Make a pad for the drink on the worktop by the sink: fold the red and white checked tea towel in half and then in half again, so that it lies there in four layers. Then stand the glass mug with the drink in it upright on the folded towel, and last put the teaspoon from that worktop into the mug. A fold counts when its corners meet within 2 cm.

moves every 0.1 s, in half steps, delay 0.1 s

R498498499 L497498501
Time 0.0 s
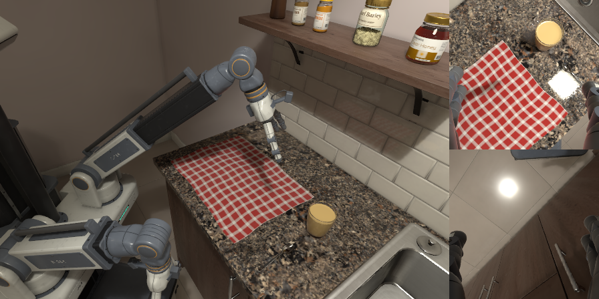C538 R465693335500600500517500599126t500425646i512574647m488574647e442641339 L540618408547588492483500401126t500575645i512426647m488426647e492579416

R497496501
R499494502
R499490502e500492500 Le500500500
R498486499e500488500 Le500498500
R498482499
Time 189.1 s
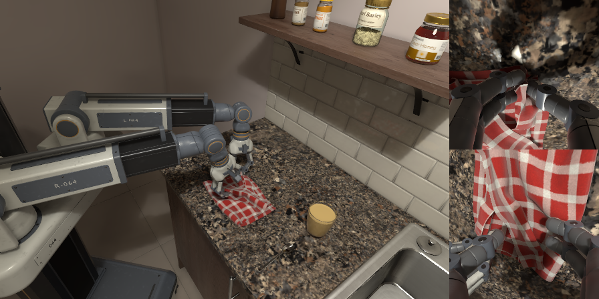C538 R512672415522596520430529435045t500469645i512531646m488531647e479613393 L517685446502597478593506536001t500509644i512493645m488490646e491623456

R584492466484500512500
R578494470486500513500
R566496475487500511500
R553498481489500508500
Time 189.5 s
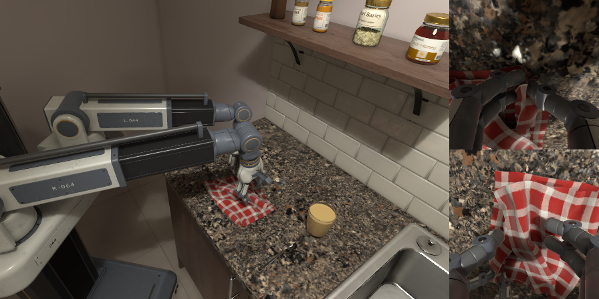C538 R529671407511599509428515432044t500469645i512530646m488530647e501610394 L517685446502597478593506536001t500509644i512493645m488490646e491623456

R531498489
hold
R498498499500500500500
hold
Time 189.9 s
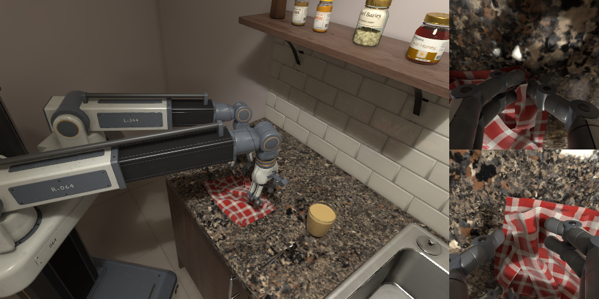C538 R535671405509599506428510432044t500469645i512530646m488530647e506610394 L517685446502597478593506536001t500509644i512493645m488490646e491623456

Rt500502500i500498500m500497500 Lt500503501
R502506505500496500500t500505500i500496500m500495500
R505516512498490499500i500496500m500495500
R506520515498486499500t500504500i500496500m500496500
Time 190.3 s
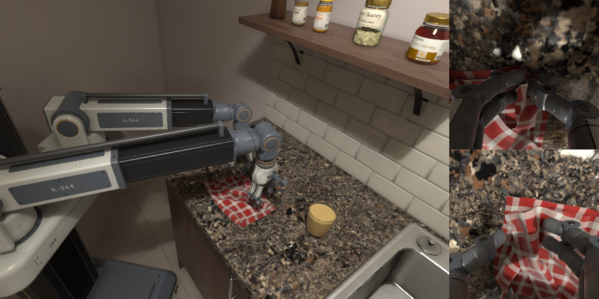C538 R536673407508599505430510429037t500473645i512527646m488527647e507612395 L517685446502597478593506536001t500510644i512493645m488490646e491623456

R504520514498486499500i500499500
R502514508t500510497i500492498m500491497
R501504503501496498500t500501500i500499500m500498500
Ri500499500m500501500
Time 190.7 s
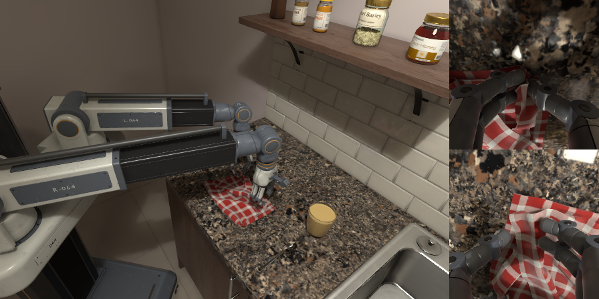C538 R536676409509599505435510425025t500479644i512522645m488520645e508615397 L517685446502597478593506536001t500510644i512493645m488490646e491623456

R498496499500500500500i500502501
hold
Rt500496500i500503500m500503500
R495504497500494500500t500496500i500503500m500504500
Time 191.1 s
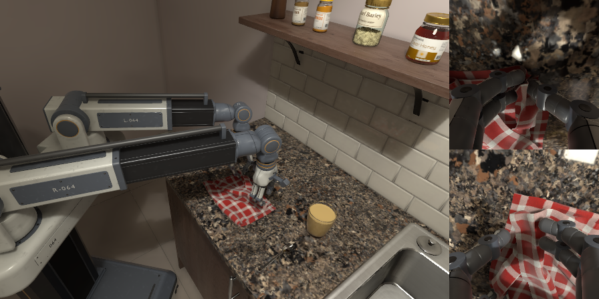C538 R536676409509599505435510425032t500475645i512524646m488524646e507614397 L517685446502597478593506536001t500510644i512493645m488490646e491623456

R489510492498488499500t500496500
R489516492498488499500
R494520494
R497522496
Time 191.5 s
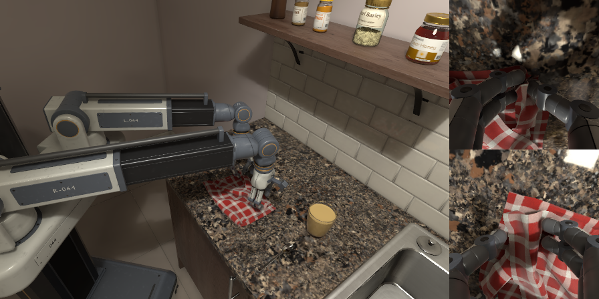C538 R535679407508600505441509420039t500471645i512527646m488528646e506617396 L517685446502597478593506536001t500510644i512493645m488490646e491623456

R498522499
R500514500
hold
hold
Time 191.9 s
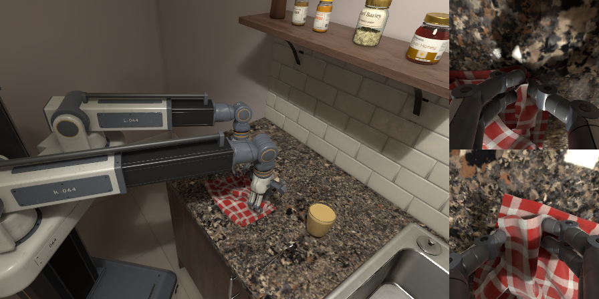C538 R535683407508600505440509420039t500471645i512527646m488528646e506620396 L517685446502597478593506536001t500510644i512493645m488490646e491623456

hold
Rt500504500i500496500m500495500
R498500499
Rt500504500
Rt500504500i500496500m500496500
Rt500504500i500496500m500496500
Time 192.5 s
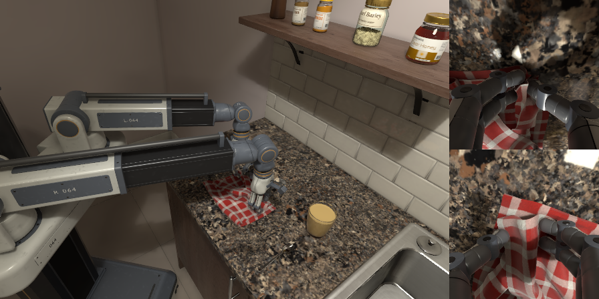C538 R535683407508600505440509420031t500475645i512523646m488523646e506621396 L517685446502597478593506536001t500510644i512493645m488490646e491623456

Rt500504500m500496500
Rt500504500i500496500m500496500
Rt500504500i500496500m500496500
Rt500504500m500496500
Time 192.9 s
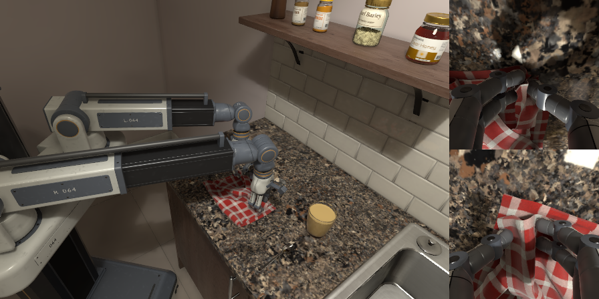C538 R535683407508600505440509420022t500480645i512519646m488519646e506621396 L517685446502597478593506536001t500510644i512493645m488490646e491623456

Rt500504500i500496500m500496500
Rt500504500i500496500m500496500
Rt500504500i500496500m500496500
Rt500504500i500496500m500496500
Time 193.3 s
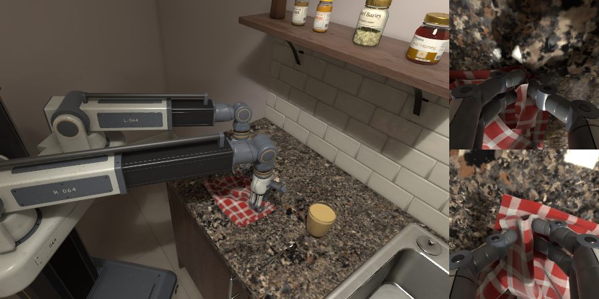C538 R535683407508600505440509420013t500485645i512515646m488514646e506621396 L517685446502597478593506536001t500510644i512493645m488490646e491623456

Rt500504500i500496500m500495500
Rt500504500i500496500
Rt500504500i500496500m500495500
Rt500504500i500496500m500495500
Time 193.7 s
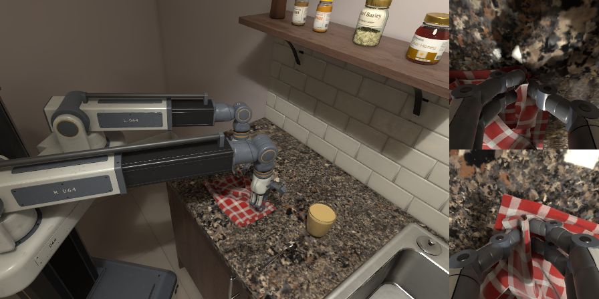C538 R535683407508600505440509420004t500489645i512511646m488510646e506621396 L517685446502597478593506536001t500510644i512493645m488490646e491623456

Rt500504500i500496500m500495500
Rt500505500i500495500m500495500
Rt500505500i500495500m500494500
Rt500504499i500494499m500493499
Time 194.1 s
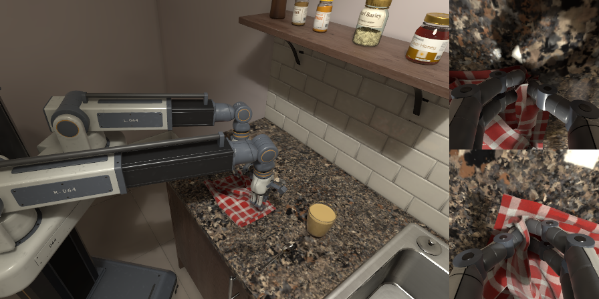C538 R535683407508600505440509420000t500491647i512508648m488507648e506621396 L517685446502597478593506536001t500510644i512493645m488490646e491623456

Rt500501499i500493499
Rt500504498i500497499m500495498
Rt500517492i500488494m500487493
Rt500529483i500479488m500478487
Rt500537475i500473483m500471482
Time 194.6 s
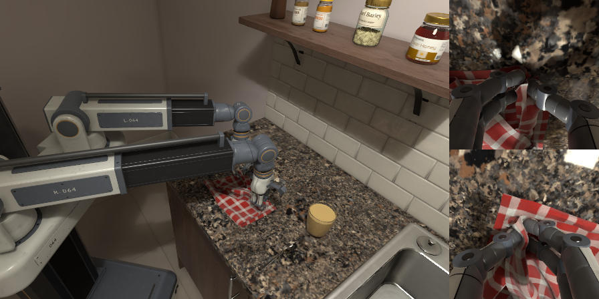C538 R535683407508600505440509420000t500491647i512506647m488505648e506621396 L517685446502597478593506536001t500510644i512493645m488490646e491623456

hold
hold
hold
hold
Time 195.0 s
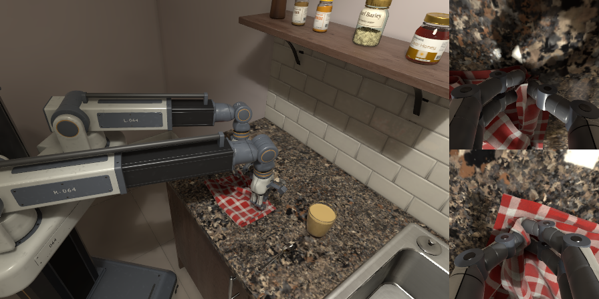C538 R535683407508600505440509420000t500493646i512505647m488504647e506621396 L517685446502597478593506536001t500510644i512493645m488490646e491623456

hold
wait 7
R505494496502508501500
R510490490502516501500
R515492485503518499500
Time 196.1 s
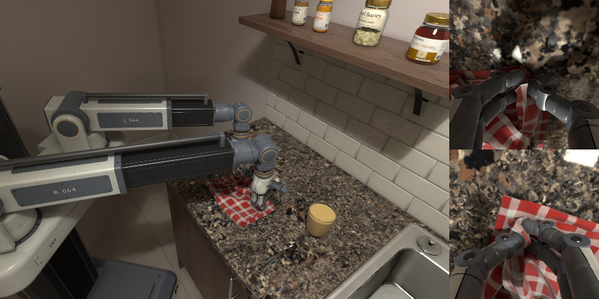C538 R536682406508600505436510424000t500493646i512505647m488504647e507620395 L517685446502597478593506536001t500510644i512493645m488490646e491623456

R513496484503518499500
R513500484503520499500
R513502484503518499500
R507502490503510499500
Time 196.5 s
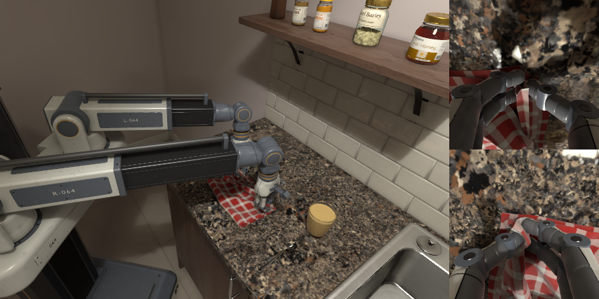C538 R539682403510599506426511433000t500493646i512505646m488504647e509620392 L517685446502597478593506536001t500510644i512493645m488490646e491623456

hold
hold
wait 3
L498496499i500496502m500499500
L498490499t500506501i500492502m500495500
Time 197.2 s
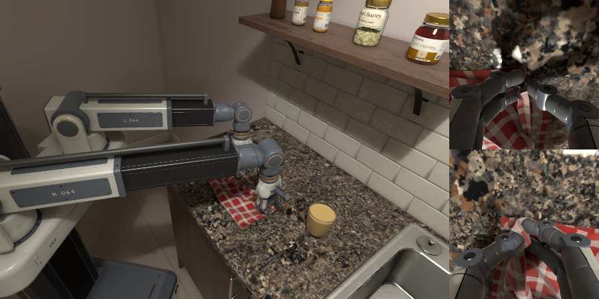C538 R539683403510599507425512434000t500493646i512505646m488504647e509620391 L517685446502597478593506536002t500510644i512492645m488490646e491623456

L498482499t500510501i500489501m500491500
L496476498t500510501i500490500m500490500
R498496499 L496466498i500493500
L497460494502498501500
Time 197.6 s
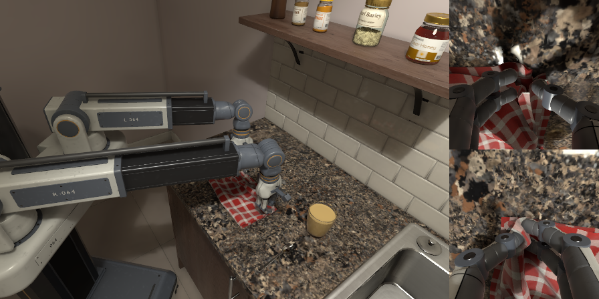C538 R539683403510599507425512434000t500493646i512505646m488504647e509620391 L517682446502597478593506536021t500520645i512482646m488482646e491619455

L492460485507488499500
L490464476514478499500
L489466474516472500500
L491470475516474500500
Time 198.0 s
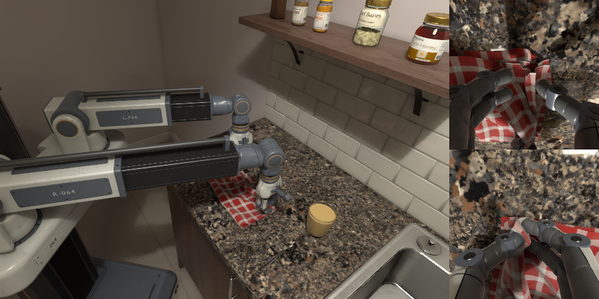C538 R540683403510599507425512434000t500493646i512505646m488504647e509620391 L516674443505599485589503546025t500522646i512479646m488479646e488612448

L492482485
L496494495503496499500
L498498499
hold
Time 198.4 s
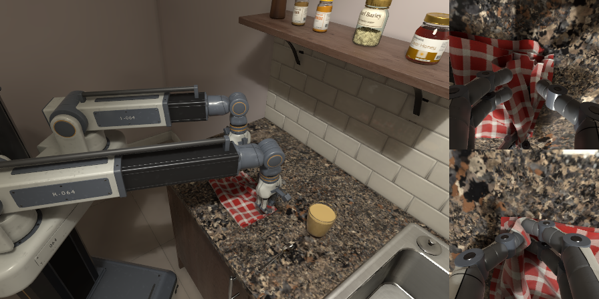C538 R540683403510599507425512434000t500493646i512505646m488504647e509620391 L515671441506599491584500555026t500522646i512479646m488479646e487611444

L495498497502498501500t500504500i500496500m500496500
L484502487504490505500
L473506474508482507500i500496500
L468506467511478508500m500498500
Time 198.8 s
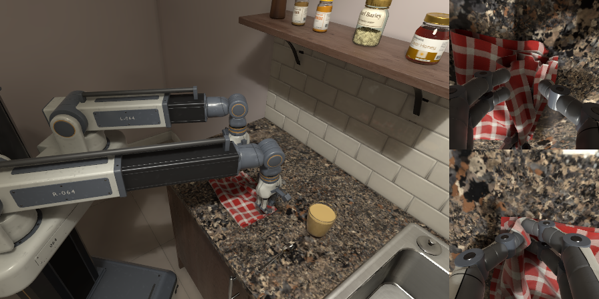C538 R540683403510599507425512434000t500493646i512505646m488504647e509620391 L513672438504600495580500560032t500526646i512476646m488476647e485611440

L470506468511478508500
L481504481506486506500
R498498499
hold
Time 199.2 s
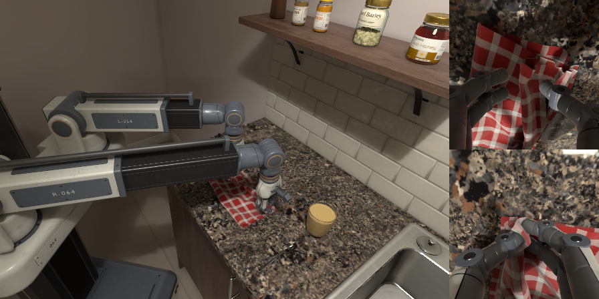C538 R540683403510599507425512434000t500493646i512505646m488504647e509620391 L509673434500600500573500568034t500526646i512475647m488475647e484612434

hold
L498508499
L498518499
L498524499499500502500
L498524499
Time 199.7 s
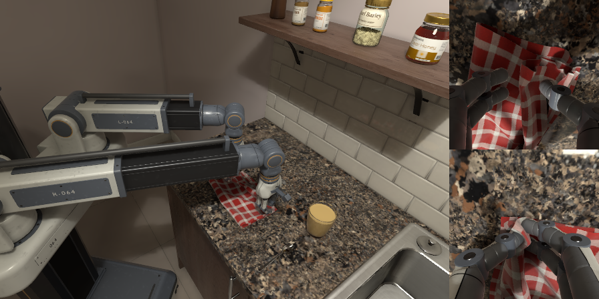C538 R540683403510599507425512434000t500493646i512505646m488504647e509620391 L509676434500600500573500568034t500526646i512475647m488475647e484615434

L498524499497500501500
L498520499
L500510500
L498502499
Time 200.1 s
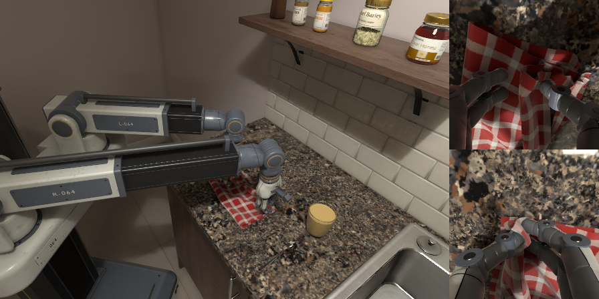C538 R540683403510599507425512434000t500493646i512505646m488504647e509620391 L509681434499600498573502568034t500526646i512475647m488475647e485619435

hold
hold
L500496500t500495500i500504500m500504500
L501496503i500505500m500505500
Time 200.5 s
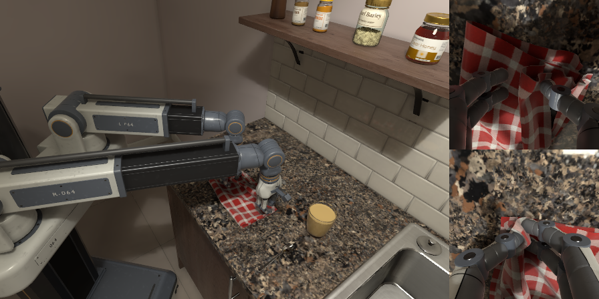C538 R540683403510599507425512434000t500493646i512505646m488504647e509620391 L509682434499600498573502568033t500525646i512475647m488475647e485619435

L503498504t500494500m500505500
L503498504499500502500t500494500i500505500m500505500
L501498503t500494500i500505500m500505500
L501496503t500495500i500505500m500505500
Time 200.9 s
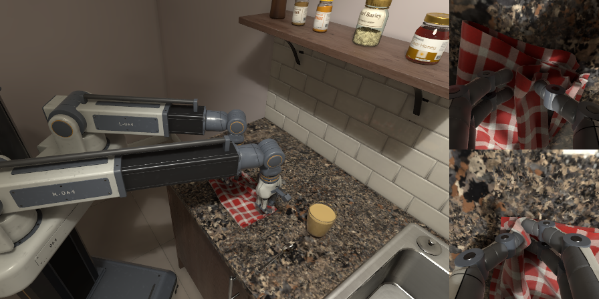C538 R540683403510599507425512434000t500493646i512505646m488504647e509620391 L510682435498600498573503568019t500518646i512481647m488482647e486619436

L501496503t500494500i500505500m500505500
L501498503499500502500t500495500i500505500m500505500
L501498503t500495500i500505500m500505500
L503498504499500502500t500495500i500505500m500505500
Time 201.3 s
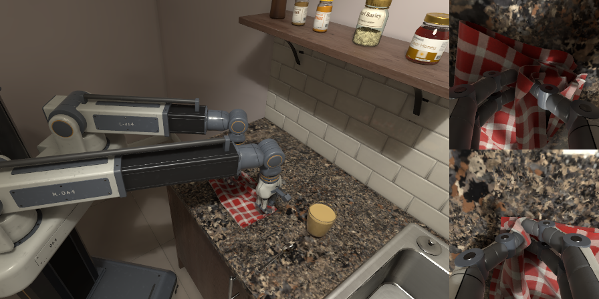C538 R540683403510599507425512434000t500493646i512505646m488504647e509620391 L511682435497600498573504568007t500512646i512487647m488487647e487619437

L503496504497500501500t500495500i500505500m500505500
L501496503497500501500t500495500i500505500m500505500
Lt500494500i500505500m500505500
Lt500494500i500505500m500505500
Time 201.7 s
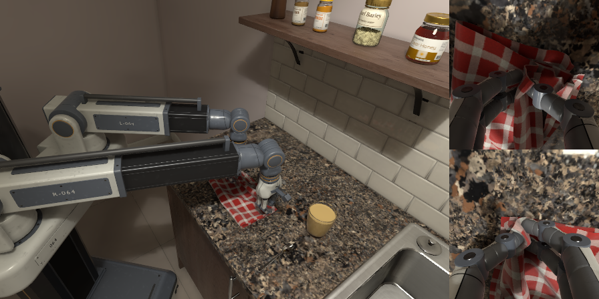C538 R540683403510599507425512434000t500493646i512505646m488504647e509620391 L511681436496600496573505568000t500506646i512492647m488492647e488619438

L498498499i500506500m500506500
Lt500497499i500507499m500507499
Lt500495498i500504498m500504498
Lt500490496i500507497m500507497
Lt500485493i500510495m500510495
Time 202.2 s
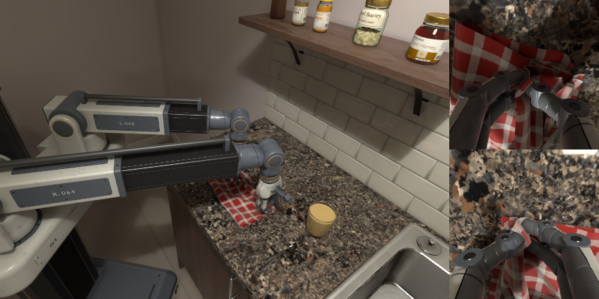C538 R540683403510599507425512434000t500493646i512505646m488504647e509620391 L511682436496600496573505568000t500506647i512493648m488494648e488619438

Lt500484492i500512494m500512494
Lm500512495
Li500512495
L500492500
L503478504
L505470507500502500500
L509472512500504500500
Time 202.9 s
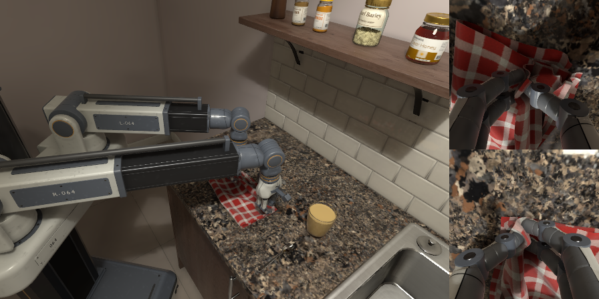C538 R540683403510599507425512434000t500493646i512505646m488504647e509620391 L512679437496600496573505568000t500505647i512493648m488494648e489616438

L515480515501506498500
L518488517505510496500
L519494519506512494500
L521496520505514496500
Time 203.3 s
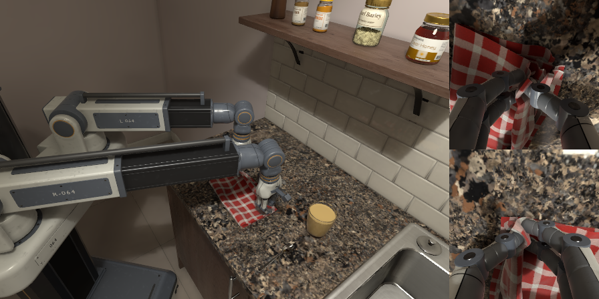C538 R540683403510599507425512434000t500493646i512505646m488504647e509620391 L516676440498600498577503564000t500505647i512493648m488494648e492614440

L516498516503510495500
L508498507502504496500
hold
hold
